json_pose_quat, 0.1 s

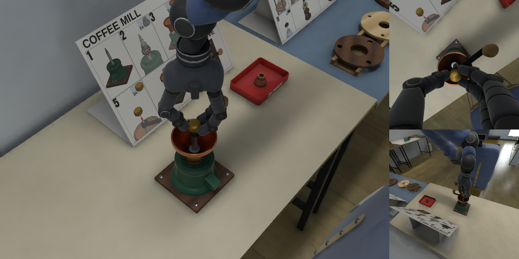R 506 31 209, 0 0 -100, -66 -75 0, 15, tips 0 -20 176, 15 17 177, -15 18 178. Camera 103 434 873, 45 -45 -77, -71 -70 0
{"arm": {"position": [0.506, 0.031, 0.209], "rotation": [0.002, -0.935, 0.354, -0.001], "gripper": 0.015, "thumb": [0.000, -0.020, 0.176], "index": [0.015, 0.017, 0.177], "middle": [-0.015, 0.018, 0.178]}}

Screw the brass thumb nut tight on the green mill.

{"arm": {"position": [0.506, 0.030, 0.209], "rotation": [0.002, -0.912, 0.411, -0.001], "gripper": 0.001, "thumb": [0.000, 0.003, 0.166], "index": [0.015, 0.002, 0.171], "middle": [-0.015, 0.000, 0.171]}}
